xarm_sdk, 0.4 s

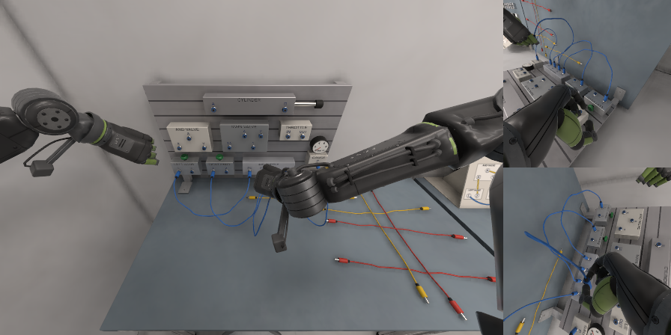R 450 -73 1070, 58 -44 -69, 50 86 -12, 3, tips 18 34 106, 19 58 108, 6 45 63, -10 43 56, -22 41 51. L 518 329 1144, 73 29 -61, 7 86 50, 13, tips 18 -27 107, 17 -67 108, 6 -44 75, -10 -40 66, -21 -39 60. Base. Head 0 40. Camera 108 2 1440, 76 0 -65, 0 -100 0
right.set_servo_cartesian([449.8, -73.1, 1069.5, -170.3, 45.8, 156.5])
right.set_gripper_position(24)
right.move_thumb(17.7, 33.8, 106.2)
right.move_index(18.5, 57.6, 108.2)
right.move_middle(6.3, 45.5, 62.6)
right.move_ring(-9.9, 42.8, 56.0)
right.move_little(-21.6, 41.4, 50.8)
left.set_servo_cartesian([517.5, 328.7, 1144.2, 141.0, 37.8, 148.8])
left.set_gripper_position(114)
left.move_thumb(17.5, -27.3, 106.6)
left.move_index(17.3, -66.8, 107.8)
left.move_middle(6.4, -43.7, 74.5)
left.move_ring(-9.8, -40.2, 66.4)
left.move_little(-21.0, -39.0, 59.6)
base.move(0.0, 0.0, 0.0)
head.move(0.0, 40.1)

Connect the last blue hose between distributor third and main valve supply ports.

right.set_servo_cartesian([490.5, -40.5, 1084.1, -169.6, 45.3, 170.0])
right.set_gripper_position(0)
right.move_thumb(18.7, 43.8, 101.2)
right.move_index(20.6, 47.6, 103.2)
right.move_middle(6.3, 45.5, 62.5)
right.move_ring(-10.0, 43.0, 55.9)
right.move_little(-21.2, 41.4, 50.7)
left.set_servo_cartesian([517.6, 328.5, 1144.1, 141.0, 37.7, 148.8])
left.set_gripper_position(119)
left.move_thumb(17.6, -26.8, 107.0)
left.move_middle(6.4, -43.7, 74.7)
left.move_ring(-9.9, -40.3, 66.1)
left.move_little(-20.7, -39.0, 60.0)
base.move(0.1, 0.1, 0.0)
